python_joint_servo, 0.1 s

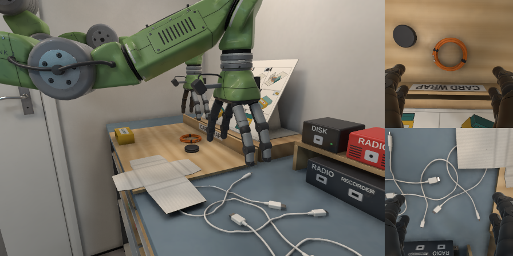R joints 16 -5 70 49 63 -151 -43, 515 -320 147, 1 0 -100, 0 100 0, 126, tips 18 -74 147, 18 74 147, -18 74 147, -18 -74 147. L joints -8 25 64 6 38 -116 -43, 623 118 122, 0 0 -100, -1 100 0, 126, tips 18 74 147, 18 -74 147, -18 -74 147, -18 74 147. Torso joints 765. Base. Camera 256 -700 308, 38 88 -27, 91 -40 -3
right.servo_j([0.278, -0.082, 1.222, 0.859, 1.100, -2.637, -0.748])
right.gripper.move(0.126)
right.move_thumb(0.018, -0.074, 0.147)
right.move_index(0.018, 0.074, 0.147)
right.move_middle(-0.018, 0.074, 0.147)
right.move_ring(-0.018, -0.074, 0.147)
left.servo_j([-0.146, 0.431, 1.113, 0.099, 0.670, -2.017, -0.748])
left.gripper.move(0.126)
left.move_thumb(0.018, 0.074, 0.147)
left.move_index(0.018, -0.074, 0.147)
left.move_middle(-0.018, -0.074, 0.147)
left.move_ring(-0.018, 0.074, 0.147)
torso.move(0.765)
base.move(0.000, 0.000, 0.000)

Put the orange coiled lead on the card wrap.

right.servo_j([0.275, -0.074, 1.221, 0.848, 1.098, -2.644, -0.747])
left.servo_j([-0.146, 0.432, 1.112, 0.099, 0.670, -2.016, -0.748])
